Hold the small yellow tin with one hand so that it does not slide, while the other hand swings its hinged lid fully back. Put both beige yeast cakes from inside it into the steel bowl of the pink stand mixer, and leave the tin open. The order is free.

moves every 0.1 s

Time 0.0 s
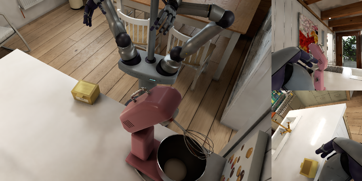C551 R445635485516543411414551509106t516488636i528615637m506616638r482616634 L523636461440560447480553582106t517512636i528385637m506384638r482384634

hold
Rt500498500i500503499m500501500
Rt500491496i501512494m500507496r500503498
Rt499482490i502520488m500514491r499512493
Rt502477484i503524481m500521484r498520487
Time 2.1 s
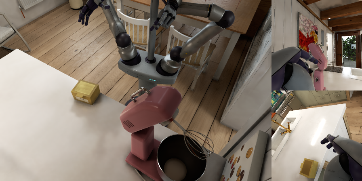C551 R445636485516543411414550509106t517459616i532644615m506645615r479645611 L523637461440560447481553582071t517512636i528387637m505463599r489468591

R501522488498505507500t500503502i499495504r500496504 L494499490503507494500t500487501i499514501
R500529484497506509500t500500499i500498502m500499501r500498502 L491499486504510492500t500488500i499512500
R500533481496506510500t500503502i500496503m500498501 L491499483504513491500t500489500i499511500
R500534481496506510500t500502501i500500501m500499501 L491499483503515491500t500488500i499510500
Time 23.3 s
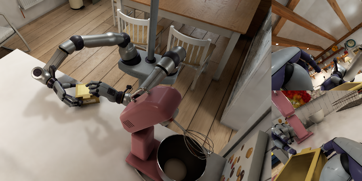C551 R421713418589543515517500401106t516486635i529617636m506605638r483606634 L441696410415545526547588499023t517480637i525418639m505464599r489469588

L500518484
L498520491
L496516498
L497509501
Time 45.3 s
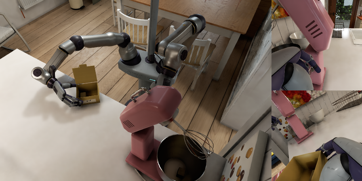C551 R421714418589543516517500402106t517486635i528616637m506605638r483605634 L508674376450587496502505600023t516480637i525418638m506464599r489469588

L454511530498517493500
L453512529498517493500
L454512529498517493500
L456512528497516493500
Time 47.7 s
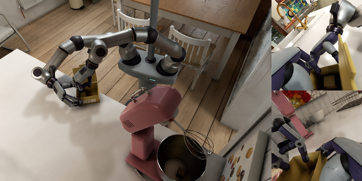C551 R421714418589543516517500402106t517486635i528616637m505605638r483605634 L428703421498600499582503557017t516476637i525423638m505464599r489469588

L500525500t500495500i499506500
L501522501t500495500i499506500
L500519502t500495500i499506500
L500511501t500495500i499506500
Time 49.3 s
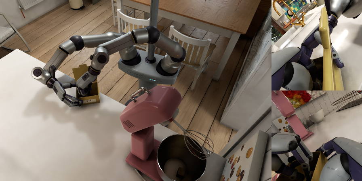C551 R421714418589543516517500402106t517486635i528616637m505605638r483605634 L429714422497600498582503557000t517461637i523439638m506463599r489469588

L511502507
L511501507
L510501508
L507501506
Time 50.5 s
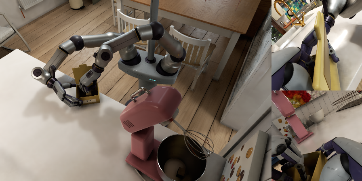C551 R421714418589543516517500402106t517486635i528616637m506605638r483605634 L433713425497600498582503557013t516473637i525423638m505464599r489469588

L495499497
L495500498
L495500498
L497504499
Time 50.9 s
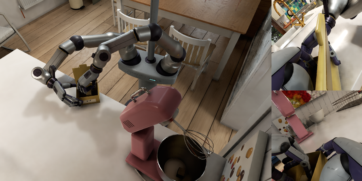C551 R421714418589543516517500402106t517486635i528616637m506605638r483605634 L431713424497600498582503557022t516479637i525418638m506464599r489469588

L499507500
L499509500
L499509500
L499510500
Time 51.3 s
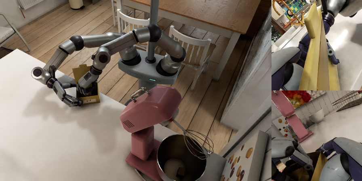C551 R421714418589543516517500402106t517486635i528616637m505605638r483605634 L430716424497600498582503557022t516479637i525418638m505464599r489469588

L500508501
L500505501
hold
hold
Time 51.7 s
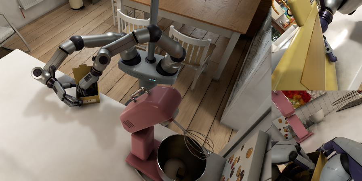C551 R421714418589543516517500402106t517486635i528616637m506605638r483605634 L430718424497600498582503557022t516479637i525418638m505464599r489469588

hold
Lt500495500i499505500
hold
Lt500495500i499505500
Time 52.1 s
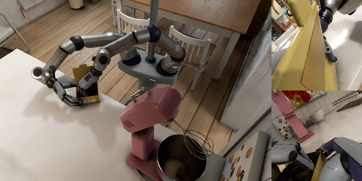C551 R421714418589543516517500402106t517486635i528616637m505605638r483605634 L430718424497600498582503557019t516477637i525421638m505464599r489469588

Lt500496500i500505500
Lt500496500i500505500
Lt500496500i500505500
Lt500499500i500502500
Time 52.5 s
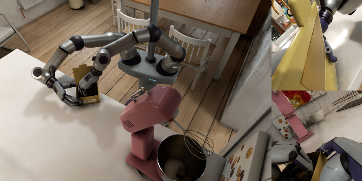C551 R421714418589543516517500402106t517486635i528616637m505605638r483605634 L430718424497600498582503557012t517473637i524426638m506464599r489469588

Lt500496499i499505498m500500498r500500498
Lt501492498i500509497m500502495r500502495
Lt501490498i499511497m500502495
Lt501490498i499509498m500502495r500501495
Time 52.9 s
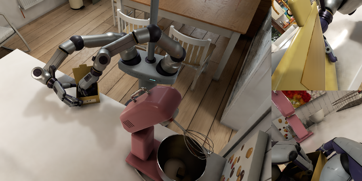C551 R421714418589543516517500402106t517486635i528616637m505605638r483605634 L430718424497600498582503557010t516472637i524428638m505465596r489470585

Lt501490498i499510498m500502495r500501495
Lm500502495r500501495
Li499510497m500502495r500501495
Lm500501495r500501495
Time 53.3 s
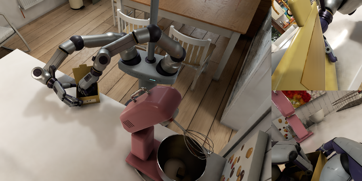C551 R421714418589543516517500402106t517486635i528616637m505605638r483605634 L430718424497600498582503557008t516472637i524428638m506468589r489472579

Lm500501495r500501495
Lt501489498m500501495r500501495
Lm500501495r500500496
hold
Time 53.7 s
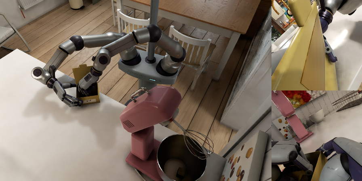C551 R421714418589543516517500402106t517486635i528616637m506605638r483605634 L430718424497600498582503557007t516472637i524428638m506469583r489473573

L500493500m500500497r500499498
L500481501
L500471501m500499498
L500466499
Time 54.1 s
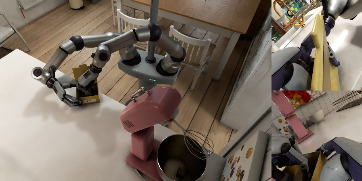C551 R421714418589543516517500402106t517486635i528616637m506605638r483605634 L430711425497600498582503557007t516472637i524428638m506469580r489472571

L503466496
L509468495501498501500
L519472490502495503500
L532477483502493503500
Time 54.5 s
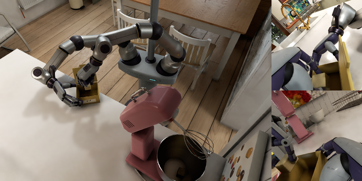C551 R421714418589543516517500402106t517486635i528616637m505605638r483605634 L434697422495600499580504560007t516472637i524428638m506468579r489472571

L542481478503492503500
L546482475503491504500
L546484474503490504500
L547483473502490505500t503490497
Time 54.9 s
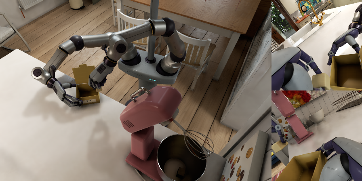C551 R421714418589543516517500402106t517486635i528616637m506605638r483605634 L453689411489599503571506571007t516472637i524428638m505468579r489472571

R500499501500501500500 L546484474502490505500
R499499502500503500500 L547485474502489505500
R498498503500505500500 L547486473501488506500
R498498504500507500500 L546487472501488506500
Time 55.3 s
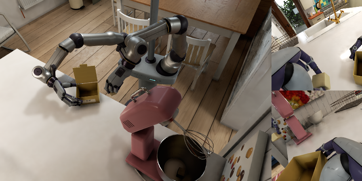C551 R420713419590542513514500401106t517486635i528616637m506605638r483605634 L471683401481598503559509580007t517472636i524428638m505468579r489472571

R498499505500508501500 L546486471500488506500
R497500506500509501500 L546484472500488507500
R497500506500509500500 L545483473500488507500
R497500507500510500500 L545483471500487507500
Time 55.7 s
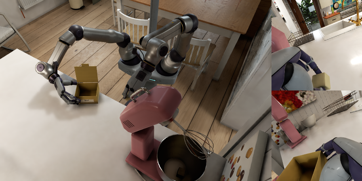C551 R419713421591542500500500400106t517486635i528616637m506605638r483605634 L493675387469595499540514591007t517472636i524428638m506468579r489472571

R498500507500511501500 L543484471500486507500
R498500507501511501500 L543484472499486507500
R498500507501511500500 L543484472499486507500
R498499507500511500500 L542485471499485508500
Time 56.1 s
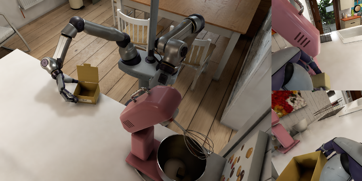C551 R418713423589542485483500401106t517487635i528616637m506605638r483605634 L511668374459591491519518597007t517472636i524428638m505468579r489472571

R498499507500511501500 L541487469499485508500
R499500506500510501500 L540488469499485508500
R499501505500508500500 L539490468499484508500
R499502504501505500500 L539493468499484508500
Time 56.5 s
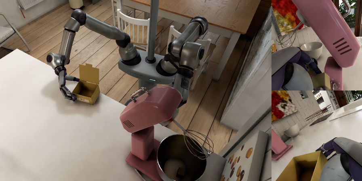C551 R418713425586542472469500405106t517487635i528616637m505605638r483605634 L528662359451585480493519598007t517472636i524428638m506468579r489472571

R499502502501503501500 L539498466499485508500t501490498
L539501463499485508500
R500501500 L538504462499484508500
L537507463499485508500
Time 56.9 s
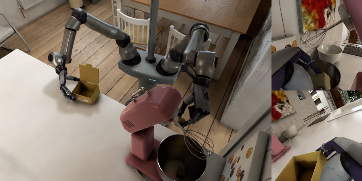C551 R417714426585543469466500406106t517487635i528616637m506605638r483605634 L545662343447578467468517593007t516472636i524428638m506468579r489472571

L532511464499487506500
L522517464500489504500
L507522467499494500500
L492527470498500494500
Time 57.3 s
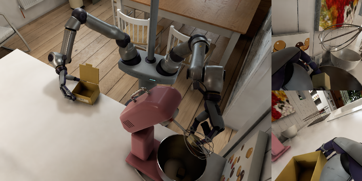C551 R417714426585543470466500406106t517487635i528616637m506605638r483605634 L555669327447575459454515587007t516472636i524428638m506468579r489472571

L482528476498505488500
L478529479498507485500
L480528483498507485500
L482527487499508486500
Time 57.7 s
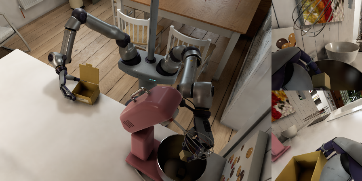C551 R417714426585543470466500406106t517487635i528616637m505605638r483605634 L547682318460583462467526591007t516472636i524428638m506468579r489472571

L486522490499508487500
L487523492499508486500
L487521495499509485500
L486519498500509486500
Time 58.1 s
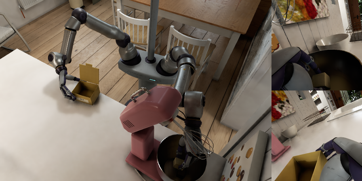C551 R417714426585543470466500406106t517487635i528616637m505605638r483605634 L542693315474590465485532593007t516472636i524428638m506468579r489472571

L488515501501507489500
L492512502500505491500
L496507502500504494500
hold
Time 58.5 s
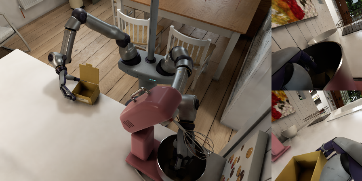C551 R417714426585543470466500406106t517487635i528616637m505605638r483605634 L539698315484593467498533594007t516472636i524428638m505468579r489472571

Rt499510503m500494500r500498500
hold
hold
R500500500
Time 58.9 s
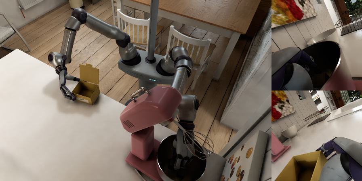C551 R417714426585543470466500406106t517485635i528616637m505605638r483605634 L538698315484593467499533594007t516472636i524428638m505468579r489472571

hold
hold
hold
R500500500
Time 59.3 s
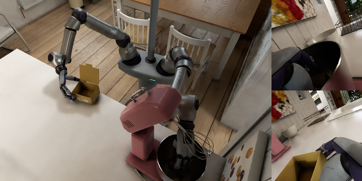C551 R417714426585543470466500406106t516485635i528616637m506605638r483606634 L538698315484593467498533594007t516472636i524428638m505468579r489472571

hold
hold
hold
R500500500500500500500t500508502i500498501m500496500r500498500 Lt501493499i500507498
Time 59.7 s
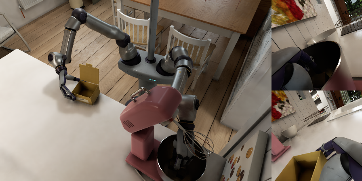C551 R417714426585543470466500406106t516485635i528616637m505605638r483606634 L538698315484593467498533594007t516472636i524428638m505468579r489472571

Rt500502501i500499500m500499500r500499500 Lt500498500i500502500
Rt500499500i500500499m500501500r500501500 Lt500501500i500499500
Rt500498499i500501499m500502500r500502500 Lt500501500i500498500
Rt500499499i500504498m500502500r500503500 Lt500502500i500498500
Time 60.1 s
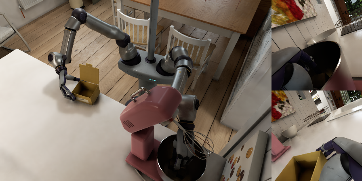C551 R417714426585543470466500406106t516481633i529618636m505607638r483607634 L538698315484593467498533594010t516474636i524426638m506468579r489472571

Rt500499499i501505497m500503500r500503500 Lt500502500i500498500
Rt500497497i501504496m500509499r499507500 Lt500506500i500493500m500500505r500500505
Rt500489493i501508494m500520492r499514495 Li501493500m500498512r500499510
Rt505490491i501505496m500516493 Lm500498513r500499512
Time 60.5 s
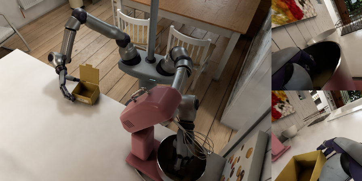C551 R417714426585543470466500406106t516476630i529624632m506617637r482615633 L538698315484593467498533594017t516478636i525421638m505468584r489472575

Rt500492494i500502499m500511494r499511495 Lm500497512r500498510
Rt496502501m500503498r499507496 Lm500497508r500498508
Rt497505504 Lm500498506
Rt500505503 Lr500499503
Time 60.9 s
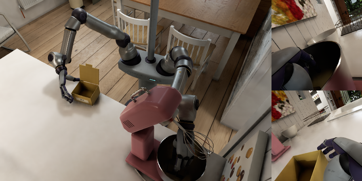C551 R417714426585543470466500406106t515473628i530626631m506627631r481626627 L538698315484593467498533594022t516480636i525419638m505464596r489470587

Rt501503501r500501500 Lm500499502
Lr500500501
hold
L500500500500499501500
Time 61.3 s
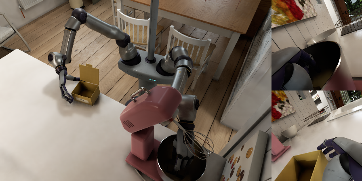C551 R417714426585543470466500406106t516476629i530626631m506627631r481627627 L538698315484593467498533594022t516480636i525419638m505464598r489469588

L502497499500498503500
R498500501 L505493499500496507500
R490499503 L508488501500493510500
R483498505500500499500 L511483502499492513500
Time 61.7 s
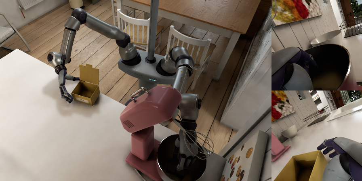C551 R415713426585543470466500406106t516476629i530626631m505627631r481627627 L540695315477591466489532594022t516480636i525419638m505464598r489469588

R480497506 L514480502500491514500
R480496507 L517477504501491515500
R479494508 L517474508500491516500
R479488509500501501500 L519472511500491516500
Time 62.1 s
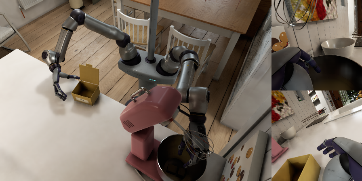C551 R407711429585543470466500406106t516476629i530626631m505627631r481627627 L546684317462584462469527591022t516480636i525419638m505464598r489469588

R480480509 L519472515502492515500
R481472508 L521472519502493514500
R484468508 L522471523501494513500
R489469507500499499500 L520473526502495510500
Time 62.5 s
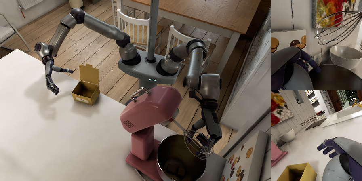C551 R398701433584544469465500406106t516476629i530626631m506627631r481627627 L555672324449575458454517587022t516480636i525419638m506464598r489469588

R492476507 L511477534503499505500
R494485505 L501483540503504501500
R496492503 L493488544503506499500
L487493544504507499500
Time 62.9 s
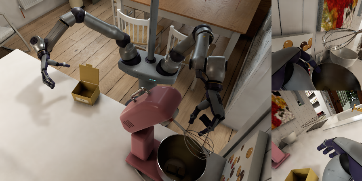C551 R396693435585543470466501406106t516476629i530626631m506627631r481627627 L556664341444574463456512589022t516480636i525419638m505464598r489469588

L484496544504507499500
L485498539503507499500
L488499529502505499500
L491500518502503499500
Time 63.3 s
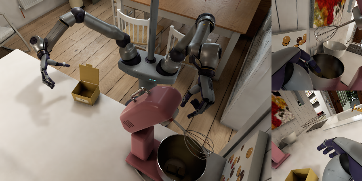C551 R396693435585543470466501406106t516476629i530626631m506627631r481627627 L550662358443576470464509593022t516480636i525419638m505464598r489469588

L495500508
hold
L500500501
L500500500500501500500
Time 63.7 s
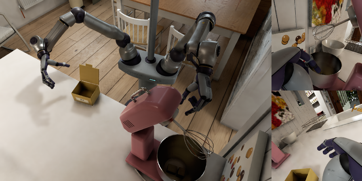C551 R396693435585543470466501406106t516476629i530626631m505627631r481627627 L549662361443577472465508593022t516480636i525419638m506464598r489469588

hold
hold
hold
hold
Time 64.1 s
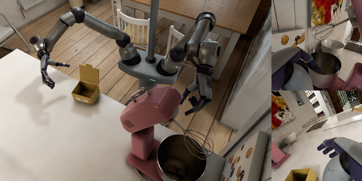C551 R396693435585543470466501406106t516476629i530626631m505627631r481627627 L549662361442577472466508594022t516480636i525419638m506464598r489469588

hold
hold
hold
hold
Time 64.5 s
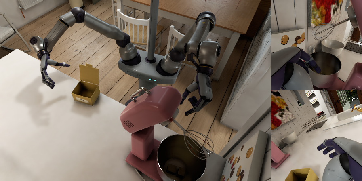C551 R396693435585543470466501406106t516476629i530626631m506627631r481627627 L549662360442577472466508594022t516480636i525419638m505464598r489469588

hold
hold
hold
hold
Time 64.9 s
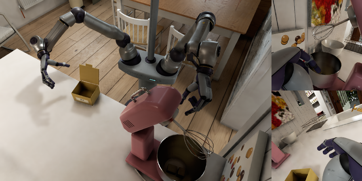C551 R396693435585543470466501406106t516476629i530626631m505627631r481627627 L549662360442577472466508594022t516480636i525419638m505464598r489469588

hold
hold
